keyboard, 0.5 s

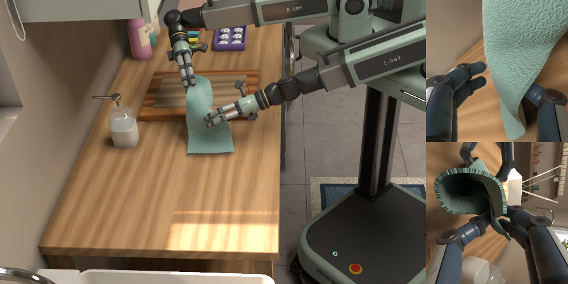R -152 893 1403, 17 41 -90, 0 -91 -42, 3, tips 0 -13 146, 12 8 147, -12 7 147. L -89 966 1300, -94 32 -12, 14 68 72, 29, tips 0 23 145, 12 -23 146, -12 -23 146. Camera 1051, -6 62 78, 100 9 0

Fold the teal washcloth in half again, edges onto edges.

R> x3 L> d3 r5 s2 k1 j1
